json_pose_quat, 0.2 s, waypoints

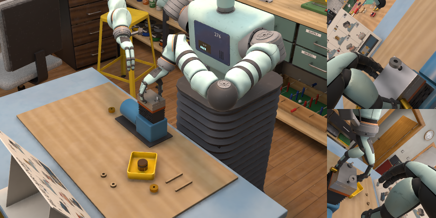R 406 -111 1053, 18 37 -91, 41 82 41, 56, tips 12 5 105, 17 74 105, 3 74 106. L 401 10 982, -1 2 -100, -99 13 1, 52, tips 13 -7 105, 18 -72 105, 3 -71 105. Base. Camera 1161 1010 1767, -53 -65 -55, -78 63 1
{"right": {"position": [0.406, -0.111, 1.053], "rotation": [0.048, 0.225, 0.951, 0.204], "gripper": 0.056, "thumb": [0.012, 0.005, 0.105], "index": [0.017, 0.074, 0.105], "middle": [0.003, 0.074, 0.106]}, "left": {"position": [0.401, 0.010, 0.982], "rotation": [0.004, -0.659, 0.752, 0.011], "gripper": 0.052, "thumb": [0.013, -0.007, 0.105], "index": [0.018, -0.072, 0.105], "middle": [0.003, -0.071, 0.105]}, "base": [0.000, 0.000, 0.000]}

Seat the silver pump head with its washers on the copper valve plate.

{"right": {"position": [0.382, -0.092, 1.033], "rotation": [0.003, 0.218, 0.951, 0.220]}, "left": {"gripper": 0.037, "thumb": [0.016, -0.043, 0.096], "index": [0.016, -0.048, 0.101], "middle": [0.005, -0.058, 0.102]}, "base": [0.000, 0.001, 0.000]}
